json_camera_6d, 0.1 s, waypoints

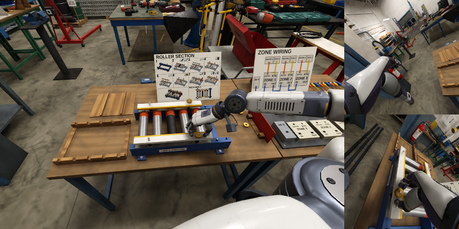R 115 85 647, 0 69 73, -98 -13 13, 39, tips 15 20 124, 23 74 125, 6 74 125, -10 40 66, -21 39 60. L -530 57 188, -19 35 92, 41 88 -25, 96, tips 15 12 123, 21 -106 124, 4 -106 125, -13 -107 122, -28 -104 102. Base. Camera 660, 0 -69 -72
{"right": {"position": [0.115, 0.085, 0.647], "rotation": [-0.184, 0.714, -0.676, -0.983, -0.133, 0.128], "gripper": 0.039, "thumb": [0.015, 0.020, 0.124], "index": [0.023, 0.074, 0.125], "middle": [0.006, 0.074, 0.125], "ring": [-0.010, 0.040, 0.066], "little": [-0.021, 0.039, 0.060]}, "left": {"position": [-0.530, 0.057, 0.188], "rotation": [0.892, -0.328, 0.312, 0.411, 0.877, -0.251], "gripper": 0.096, "thumb": [0.015, 0.012, 0.123], "index": [0.021, -0.106, 0.124], "middle": [0.004, -0.106, 0.125], "ring": [-0.013, -0.107, 0.122], "little": [-0.028, -0.104, 0.102]}, "base": [0.000, 0.000, 0.000]}

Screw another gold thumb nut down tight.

{"right": {"position": [0.115, 0.086, 0.647], "rotation": [0.537, 0.611, -0.581, -0.843, 0.392, -0.368], "gripper": 0.039, "thumb": [0.014, 0.020, 0.124], "index": [0.024, 0.074, 0.125], "middle": [0.006, 0.074, 0.125], "ring": [-0.010, 0.040, 0.065], "little": [-0.021, 0.040, 0.059]}, "left": {"position": [-0.530, 0.057, 0.188], "rotation": [0.892, -0.328, 0.313, 0.411, 0.875, -0.254], "gripper": 0.096, "thumb": [0.015, 0.012, 0.123], "index": [0.021, -0.106, 0.124], "middle": [0.004, -0.106, 0.125], "ring": [-0.013, -0.107, 0.122], "little": [-0.028, -0.104, 0.102]}, "base": [0.000, 0.001, 0.000]}
